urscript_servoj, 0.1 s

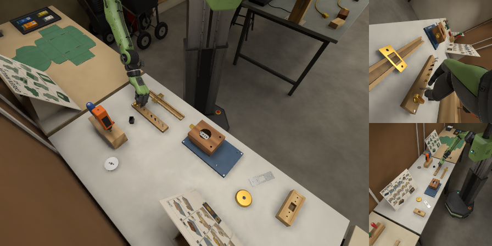R joints -50 59 105 -7 12, 276 -411 57, 28 -34 -90, 77 64 0, 6, tips 15 32 125, 16 62 125, 7 44 74, -10 40 66. Torso joints 885. Base. Camera 902 -268 806, -54 7 -84, 13 99 1
servoj([-0.8793, 1.0233, 1.8271, -0.1202, 0.2129])
rq_move(240)
set_thumb([0.015, 0.032, 0.125])
set_index([0.016, 0.062, 0.125])
set_middle([0.007, 0.044, 0.074])
set_ring([-0.010, 0.040, 0.066])
set_torso([0.885])
set_base([0.000, 0.000, 0.0000])

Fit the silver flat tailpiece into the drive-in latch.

rq_move(254)
set_thumb([0.015, 0.038, 0.125])
set_index([0.016, 0.057, 0.125])
set_middle([0.007, 0.044, 0.075])
